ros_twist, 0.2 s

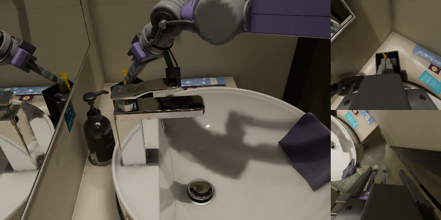R 485 -85 1111, 0 0 -100, 0 -100 0, 80. L 780 334 933, 60 5 -80, -4 -100 -9, 2. Camera 274 719 1319, 56 -55 -62, -73 -69 -4

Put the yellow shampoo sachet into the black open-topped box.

right_twist: {linear: {x: 0.000, y: 0.000, z: 0.000}, angular: {x: 0.00, y: 0.00, z: 0.00}}
right_gripper: {position: 0.080}
left_twist: {linear: {x: 0.003, y: 0.002, z: -0.144}, angular: {x: 0.00, y: 0.00, z: 0.00}}
left_gripper: {position: 0.004}
